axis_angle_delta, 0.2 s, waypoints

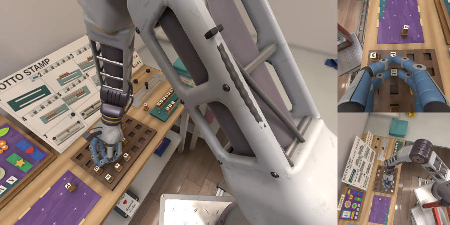R 483 428 39, -50 28 -82, 49 87 0, 0, tips 18 -7 147, 18 6 148, -18 15 147, -18 -14 147. Base. Head 2 52. Camera 278 193 578, 61 2 -79, 4 -100 0

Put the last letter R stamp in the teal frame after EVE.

position: 0.0 -0.1 0.6; gripper: 0.0; thumb: 0.0 1.0 -0.6; index: 0.0 -1.8 -1.0; middle: 0.0 -1.8 -0.7; ring: 0.0 1.8 -0.8
base: 0.0 0.0 0.0
head: 0.1 0.0
